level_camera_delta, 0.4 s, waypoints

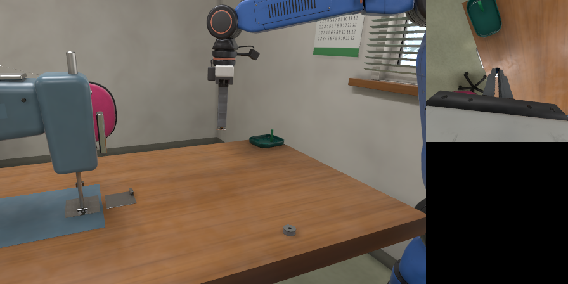R 30 218 872, -1 100 -1, 0 -1 -100, 9. Camera 299, 1 30 95, 100 -2 0

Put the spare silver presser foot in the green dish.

R633498544501489499491
